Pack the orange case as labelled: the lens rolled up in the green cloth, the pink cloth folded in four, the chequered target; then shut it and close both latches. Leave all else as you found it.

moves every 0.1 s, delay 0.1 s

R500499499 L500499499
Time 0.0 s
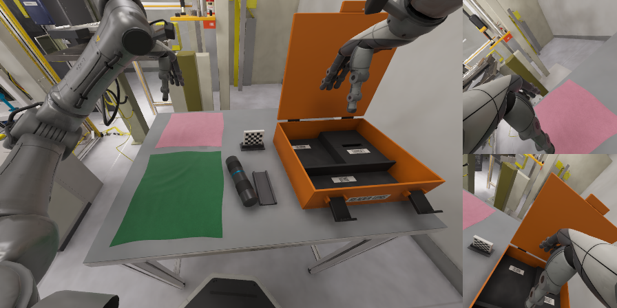C545 R565538340500600500507500600103t509490633i525612635m507613635r489613631e637525287 L456549378500600499493499400104t509510633i525388635m507387635r489387631e392555323

R500498499 L500498499
R500494499e499496501 L500494499e501496500
R499489499e499491501 L500489499e500491500
R499485498e499487502 L499485498e501487500
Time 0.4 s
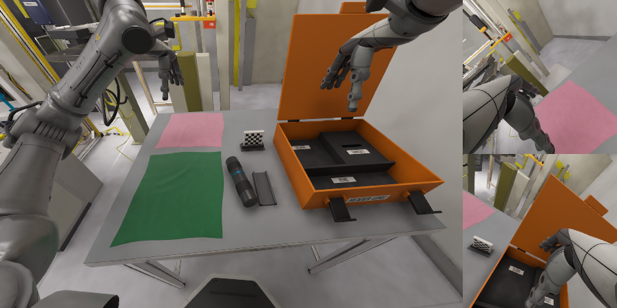C545 R566537340500600500507500600103t509490633i525612635m507613635r489613631e637525287 L456548378500600499493499400104t509510633i525388635m507387635r489387631e392555323

R500481498e500483502 L499481498e501483500
R500477499e500479501 L500477499e501479500
R500473499e499477502 L500474499e502476501
R499473499e498477502 L500473499e502476501
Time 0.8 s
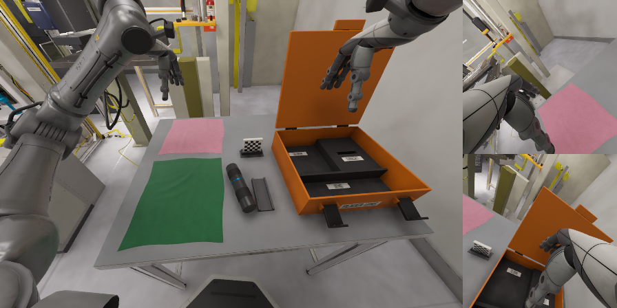C545 R566537339500600500507500600103t509490633i525612635m507613635r489613631e637526287 L456548377500600499493499400104t509510633i525388635m507387635r489387631e392556323

R499476499e499479501 L500476499e501478501
R500481499e500482501 L500480499e501482500
R500479499e500481501 L500479499e501481501
R500479499e499481502 L500479499e500481500
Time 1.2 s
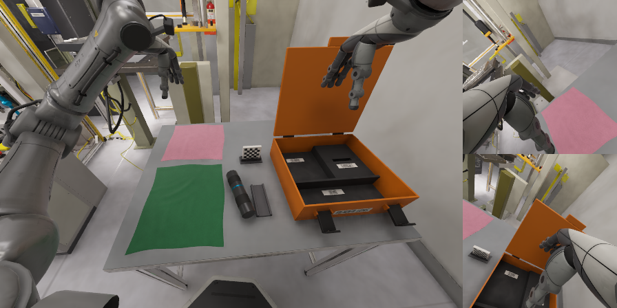C545 R566536339500600500507500600103t509490633i525612635m507613635r489613631e637525287 L456547378500600499493499400104t509510633i525388635m507387635r489387631e393555323

R499479498e499481502 L499479498e500480500
R499478499e499480501 L499478498e501480500
R500480499e500482501 L500480499e501482501
R500480499e500482501 L500480499e501481500
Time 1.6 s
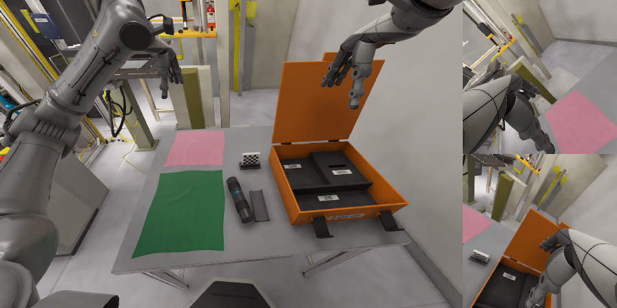C545 R565536340500600500507500600103t509490633i525612635m507613635r489613631e636524287 L456547377500600499493499400104t509510633i525388635m507387635r489387631e392554323

R500479499e499481502 L500478499e501480500
R499478498e499480502 L499477499e501480501
R499478498e499480501 L499478498e501480501
R500481499e500483501 L500482498e500483500
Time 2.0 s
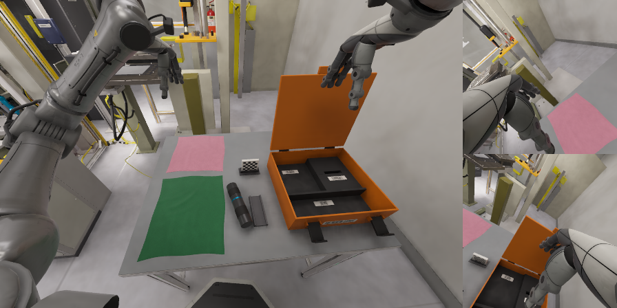C545 R565536339500600500507500600103t509490633i525612635m507613635r489613631e636525287 L456547377500600499493499400104t509510633i525388635m507387635r489387631e392555323

R500480499e500482501 L500480499e501482500
R500478499e499480502 L500478499e501480501
R500478499e499480502 L500478499e501479501
R499478498e499480501 L500478498e501479500
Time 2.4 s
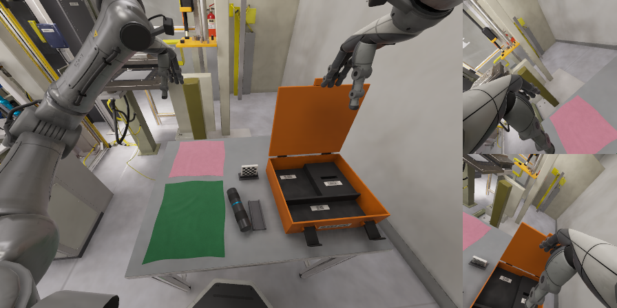C545 R566536339500600500507500600103t509490633i525612635m507613635r489613631e636525287 L456547377500600499493499400104t509510633i525388635m507387635r489387631e392555323

R499480498e499481501 L499480498e501482500
R500481499e500482501 L499481499e501482500
R500481499e500482501 L500481499e500481500
R500484499e500484501 L500484499e500484500
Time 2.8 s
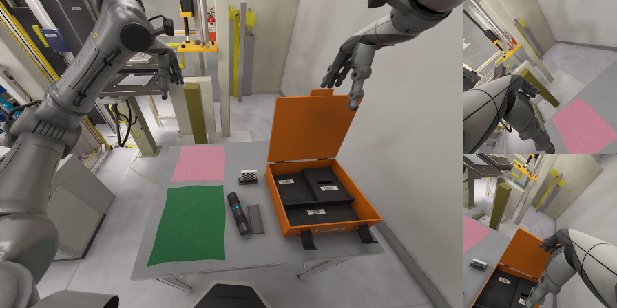C545 R566537339500600500507500600103t509490633i525612635m507613635r489613631e637525287 L456548377500600499493499400104t509510633i525388635m507387635r489387631e392555323

R499488498e500488501 L500488499e500489500
R499493498e500493501 L500493499e501494500
R500497499
hold
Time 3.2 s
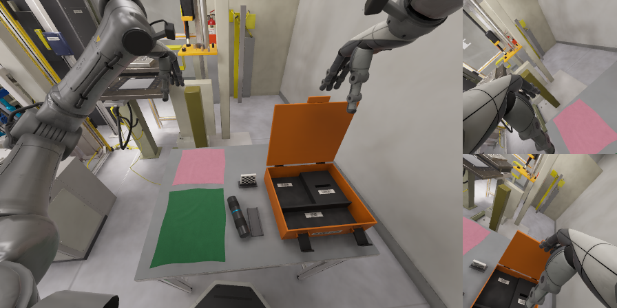C545 R565538339500600500507500600103t509490633i525612635m507613635r489613631e637525286 L456549377500600499493499400104t509510633i525388635m507387635r489387631e392555323

hold
hold
L499498498
B497500501
B489502504
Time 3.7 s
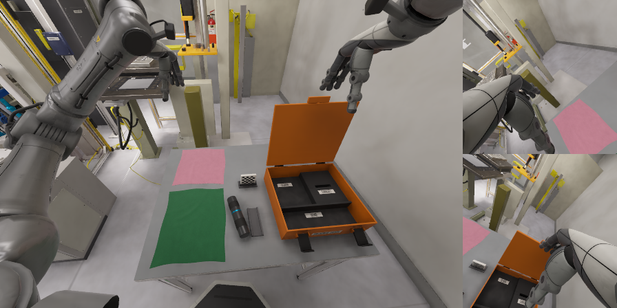C545 R566538339500600500507500600103t509490633i525612635m507613635r489613631e637525286 L456549377500600499493499400104t509510633i525388635m507387635r489387631e392555322

B476504509
B463506514
B453507518
B445508521
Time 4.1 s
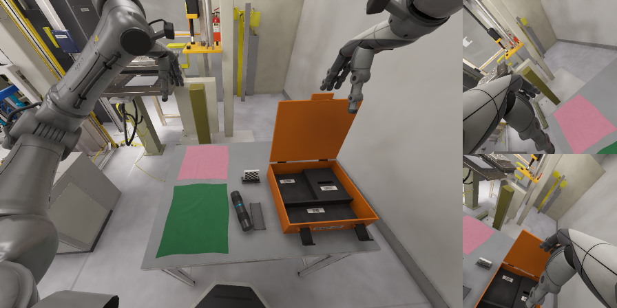C546 R565538338500600500507501600103t509490633i525612635m507613635r489613631e636524284 L456549376499600499493499400104t509510633i525388635m507387635r489387631e391554320

B441508523
B440508523
B443508522
B449507520
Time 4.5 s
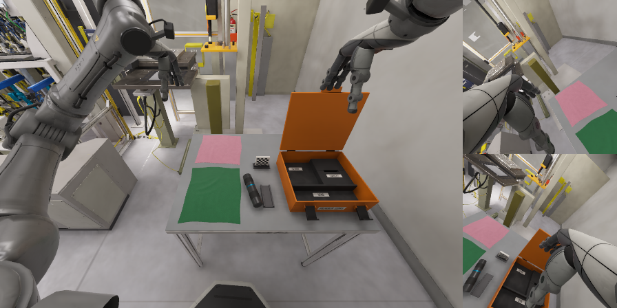C545 R566538339500600500507500600103t509490633i525612635m507613635r489613631e637524287 L456549377500600499493499400104t509510633i525388635m507387635r489387631e392555323

B458506516
B468505512
B481503507
hold
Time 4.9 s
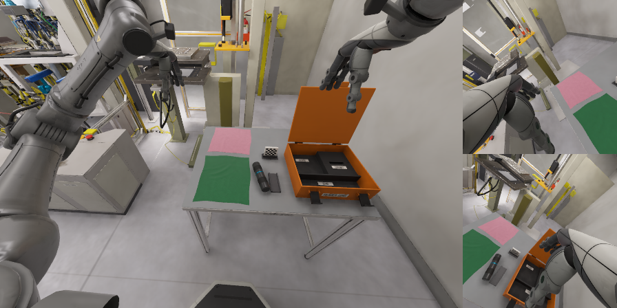C545 R566538340500600500507500600103t509490633i525612635m507613635r489613631e637525288 L456549378500600500493500400104t509510633i525388635m507387635r489387631e393555324

hold
hold
hold
hold
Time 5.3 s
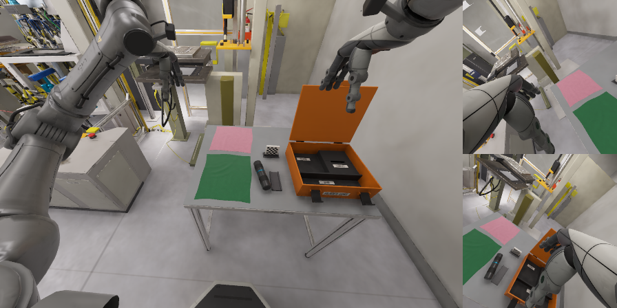C545 R566539340500600500507500600103t509490633i525612635m507613635r489613631e637525286 L456550378500600499493499400104t509510633i525388635m507387635r489387631e392555322

hold
hold
hold
hold
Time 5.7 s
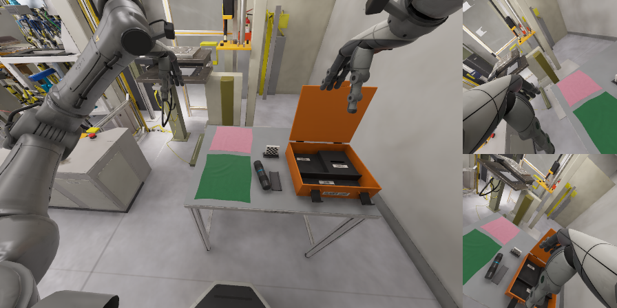C545 R566538339500600500507500600103t509490633i525612635m507613635r489613631e637525287 L456549377500600500493500400104t509510633i525388635m507387635r489387631e392555323

hold
L508506497500504500500t500497501i500503501m500503500r500503500e500499500
L518514497500508500500t501494501i500506501m500506500r500506500e495497497
L527523497500512500500t501491500i500509500m500509500r500509500e495496497
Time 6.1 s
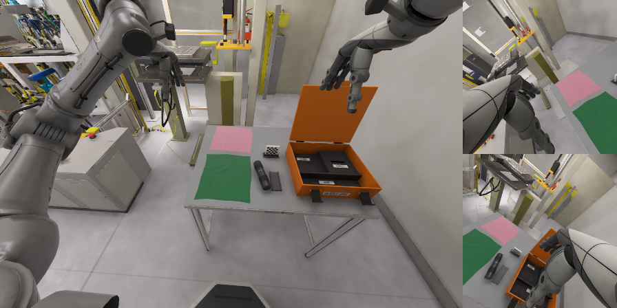C545 R566538339500600500507500600103t509490633i525612635m507613635r489613631e637525286 L458550377500600499490499400104t509509633i525388635m507388635r489388631e392555322

L533530496500516500500t502490500i500509500m500510500r500510500e499506499
L536533495500518499500t502491499i500509499m500510500r500510500
L537534494500518499500t502491500i500510500m500511500r500510500
L540533495501517499500t502490500i500510500m500511500r500510500
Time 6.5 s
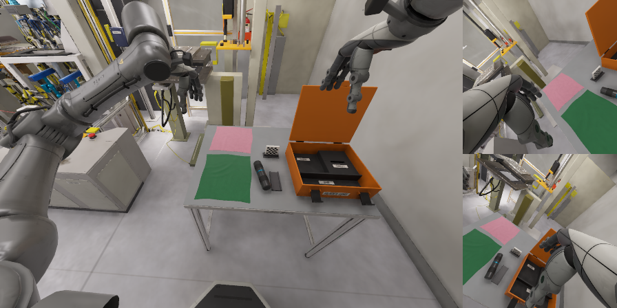C545 R566538339500600500507500600103t509490633i525612635m507613635r489613631e637525286 L471563376499600499468499405080t511497634i525401636m506401635r489400631e392557322

L542532495501517499500t501495500i500505500m500505500r500505500
L541532495500518499500t501496500i500504500m500505500r500505500
L539533494500518499500t500499500i500501500m500501500r500504500
L538533493500518499500t500489500i500506500m500504500
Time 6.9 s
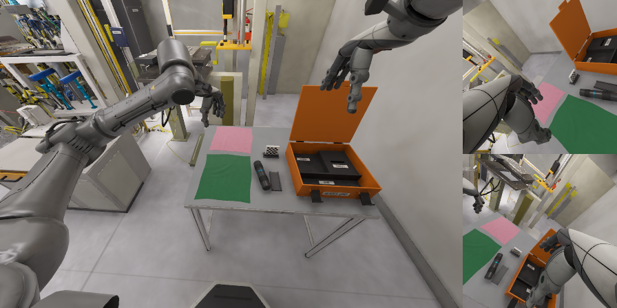C545 R566538339500600500507500600103t509490633i525612635m507613635r489613631e637525286 L489577374499600500444499417062t512488634i525410636m506410635r489409631e400566326

L537531493500518499500t500499500i500501500m500501500r500501500
L537532493500517499500t500496500i500503500m500502500
L538533494501517499500t500503500i500499500
L538533495501518499500
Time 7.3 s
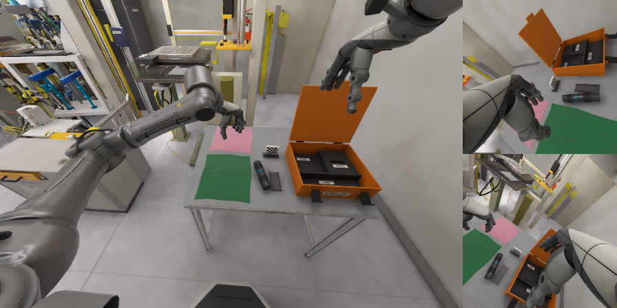C545 R566538339500600500507500600103t509490633i525612635m507613635r489613631e637525286 L506592371499600499424499435054t513484634i525413636m506413635r489412631e410575327

L538533496500518500500
L537533495500518500500
L537532493501518499500m500499500
L537532494501517499500
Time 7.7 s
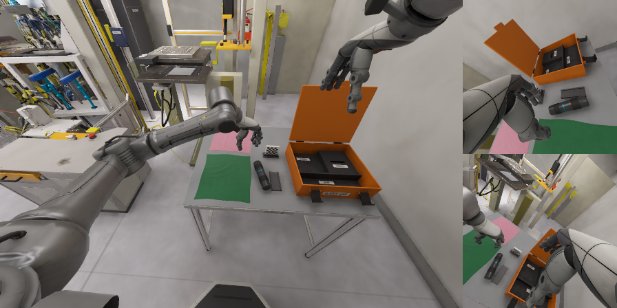C545 R565538339500600500507500600103t509490633i525612635m507613635r489613631e637525286 L523607369498600500409498458055t513485634i525413636m506414635r489412631e421581329

L535532496500517499500
L527530495500513499500
L517528495501508499500
L508526497
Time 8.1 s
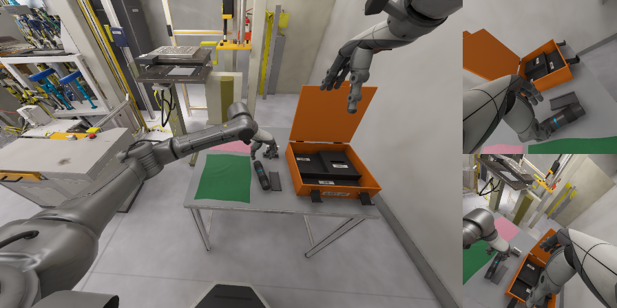C545 R565538339500600500507500600103t509490633i525612635m507613635r489613631e636524286 L537621367499600500402499481056t513485634i525413636m506413635r489412631e434586329

L503521499
L500513499
hold
L499499499
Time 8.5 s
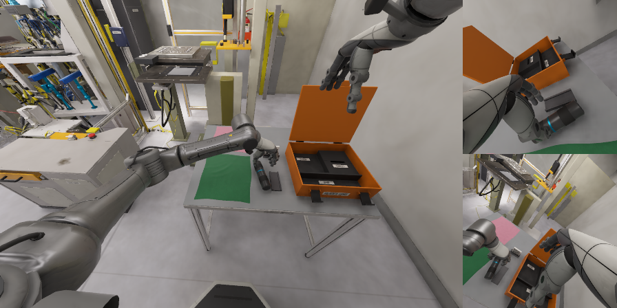C545 R565538339500600500507500600103t509490633i525612635m507613635r489613631e637524286 L540630367499600500401499484056t513485634i525413636m506413635r489412631e436590328

hold
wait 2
L498498499
L498498498
L498498498
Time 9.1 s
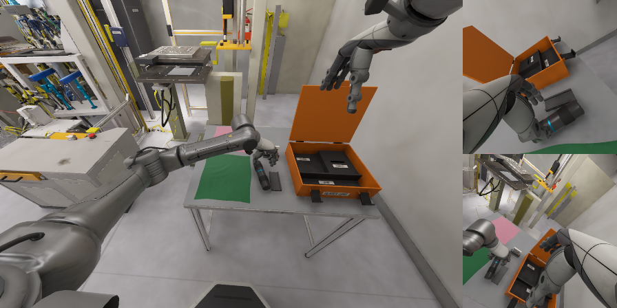C545 R565538339500600500507500600103t509490633i525612635m507613635r489613631e637524286 L540630367499600501401499484056t513485634i525413636m506413635r489412631e436590328

hold
hold
L500509499
L500520499
L500526499500501499500
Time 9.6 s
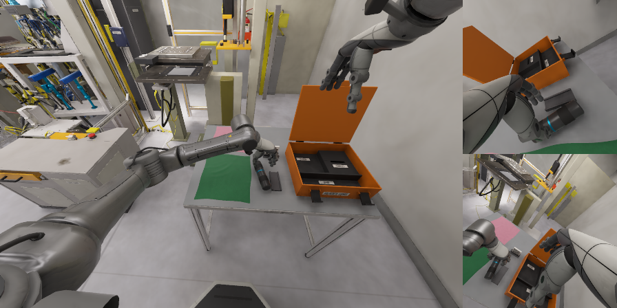C545 R565538339500600500507500600103t509490633i525612635m507613635r489613631e637525286 L540632367499600501401499484056t513485634i525413636m506413635r489412631e436591327

L500528498
L500526498
L499523499
L499519498500500500500
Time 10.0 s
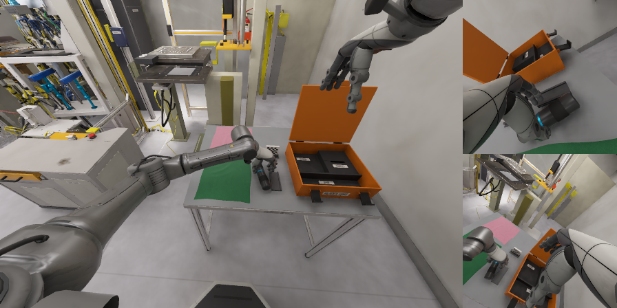C545 R565538339500600500507500600103t509490633i525612635m507613635r489613631e637524286 L540644366500600500401500484056t513485634i525413636m506413635r489412631e437597324

L499516497
L499509498
hold
hold
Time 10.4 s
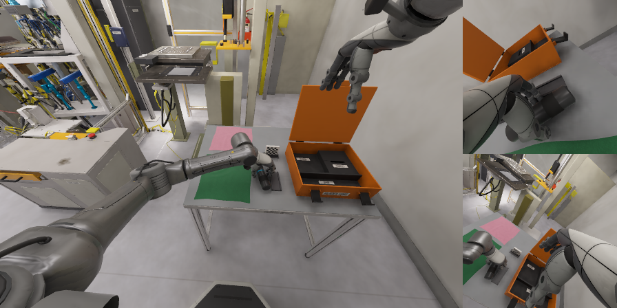C545 R565538339500600500507500600103t509490633i525612635m507613635r489613631e637524286 L540651366500600500401500484055t513485634i525415635m506413635r489412631e438600322

Lt500498500i500501500m500502500r500502500
Lt501495500i500505500m500505500r500505500
Lm500505500r500505500
Lt501496500i500505500m500505500r500505500
Lt501496500i500505500m500505500r500505500
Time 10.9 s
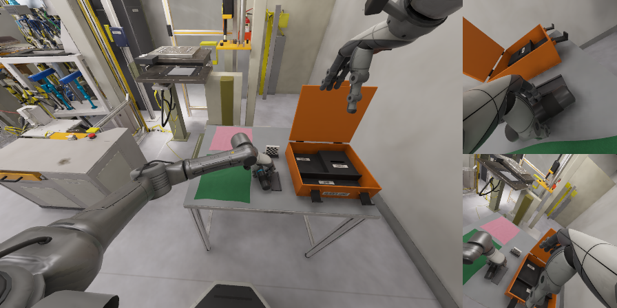C545 R565538339500600500507500600103t509490633i525612635m507613635r489613631e637525286 L540651366500600500401500484047t513481634i525419635m506417635r489417631e438600322

Li500505500m500505500r500505500
Lt501497500i500505500m500505500r500505500
Lt500501500i501500500m500505500r500505500
L499498499t500499500i500501500m500501500r500506500
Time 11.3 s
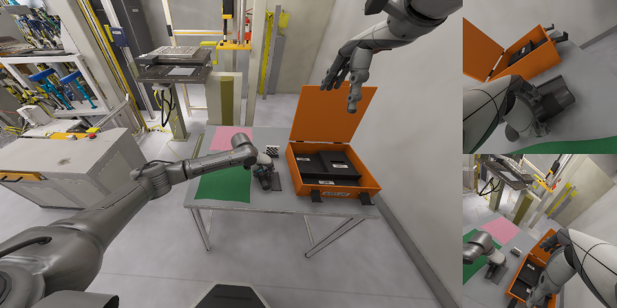C545 R565538339500600500507500600103t509490633i525612635m507613635r489613631e637524286 L540651366500600500401500484039t514478634i525423636m506423635r489423631e438600322

L498491499t501490499i499505499m500501499r500501500
L498483499t502481496i499510497m500503498r500502499
L499476499t502476494i499512497m500505498r500503499
L500472498t502478495
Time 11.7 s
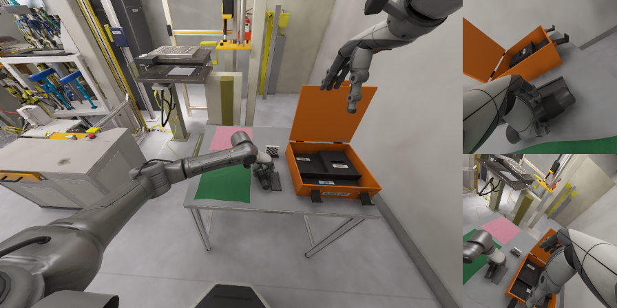C545 R565538339500600500507500600103t509490633i525612635m507613635r489613631e636524286 L540648366500600500401500484038t514478634i525424635m506424635r489424632e437599323

L500473499t502478495i499513497m500506499
L500478500t502478495
L500488500t502478495
Lt502478495
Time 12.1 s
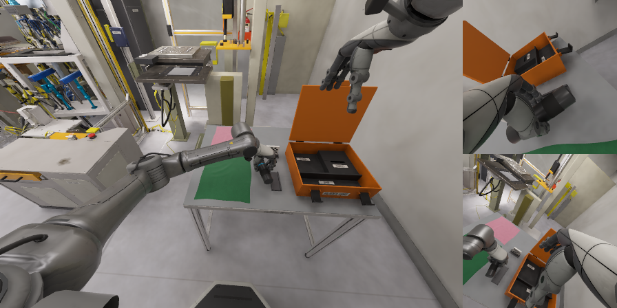C545 R565538339500600500507500600103t509490633i525612635m507613635r489613631e637524286 L540637366500600500401500484037t514477634i525424635m507424635r489424632e437594326

L499497499t502478495
Lt502478495
L499496499t502478495
L497486500t502478495
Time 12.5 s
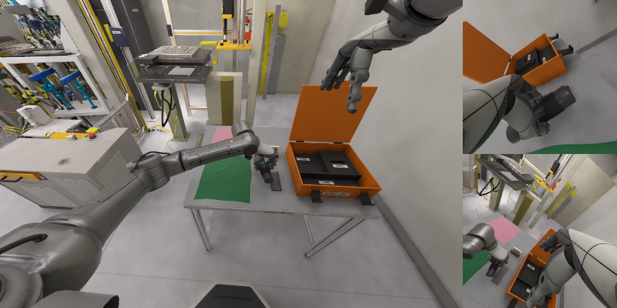C545 R565538339500600500507500600103t509490633i525612635m507613635r489613631e637524286 L541637366500600500401500484037t514477634i525424635m507424635r489424632e437594326

L495476501500499500500t502478495
L489478503500494500500t502478495
L483487505500489500500t502478495
L482494505500485500500t502478495
